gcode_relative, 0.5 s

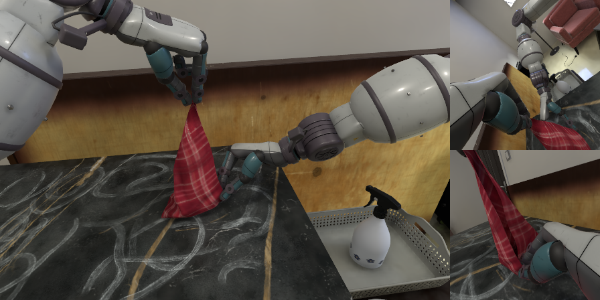R 673 147 814, -34 63 -70, 83 55 9, 0, tips 21 49 154, 31 63 155, 6 60 154. L 659 201 1060, 33 -15 -93, -12 97 -20, 0, tips 22 -49 154, 25 -66 156, 9 -56 79. Camera 159 196 1228, 86 -9 -50, -12 -99 -3

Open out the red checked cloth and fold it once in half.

T1 G91 G1 X-20.1 Y-27.0 Z35.6 A-5.3 B-1.0 C-5.5 S0.2
T2 G91 G1 X-19.0 Y15.9 Z5.3 A-1.8 B5.3 C12.8 S0.0
T2 M100 (thumb) 0.5 -7.0 -3.6
T2 M100 (index) 1.3 7.6 -3.9
